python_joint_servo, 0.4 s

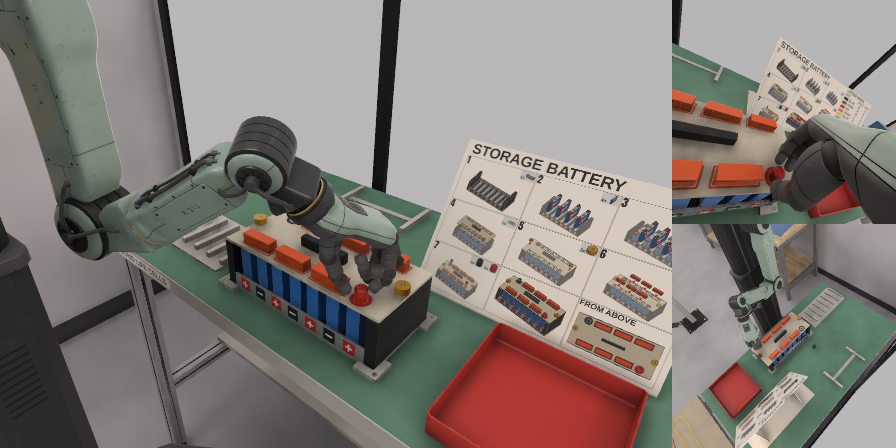R joints 78 -6 130 27 -92 -35, 264 -352 1001, 5 -3 -100, 82 -56 6, 23, tips 19 35 148, 30 78 150, 8 78 150, -13 49 79. Torso joints 758. Base. Camera -206 -645 1414, 71 51 -49, 59 -81 2
arm.servo_j([1.366, -0.108, 2.272, 0.467, -1.613, -0.612])
arm.gripper.move(0.023)
arm.move_thumb(0.019, 0.035, 0.148)
arm.move_index(0.030, 0.078, 0.150)
arm.move_middle(0.008, 0.078, 0.150)
arm.move_ring(-0.013, 0.049, 0.079)
torso.move(0.758)
base.move(0.000, 0.000, 0.000)

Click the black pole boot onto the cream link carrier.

arm.servo_j([1.365, -0.074, 2.318, 0.469, -1.682, -0.575])
arm.gripper.move(0.028)
arm.move_thumb(0.019, 0.033, 0.148)
arm.move_index(0.031, 0.080, 0.150)
arm.move_middle(0.008, 0.080, 0.150)
arm.move_ring(-0.013, 0.049, 0.080)
